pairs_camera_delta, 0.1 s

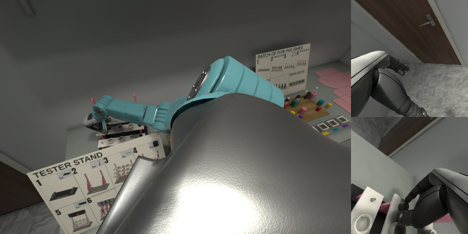R -368 59 791, 2 48 88, -100 -6 5, 14, tips 16 27 124, 15 66 126, 7 45 68. L -475 253 45, 0 65 76, 95 25 -21, 96, tips 15 12 123, 21 -106 124, 4 -106 125. Base. Head -71 50. Camera 750, 0 -65 -76

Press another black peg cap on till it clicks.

R: position x=+0 y=+0 z=+0 grip=+1 thumb thumb_x=-1 thumb_y=+0 thumb_z=+0 index index_x=+0 index_y=+2 index_z=+0 middle middle_x=+0 middle_y=+0 middle_z=+2 | L: position x=+0 y=+0 z=+0 | base forward=+0 left=+0 turn_left=+0.0
